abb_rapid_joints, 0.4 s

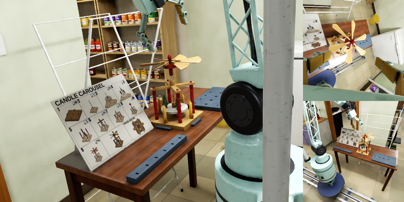R joints 33 3 121 -40 51 31, 403 -441 426, -12 -52 -85, -60 -64 47, 176. Torso joints 25. Base. Camera -14 801 579, 37 -87 -31, -93 -36 -11
MoveAbsJ [32.8,2.8,121.3,-39.6,51.2,30.7], vmax, fine, tool0;
g_MoveTo 176.0;
Set_torso [24.6];
Set_base [0.0,0.0,0.0];

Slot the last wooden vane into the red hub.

Stop;
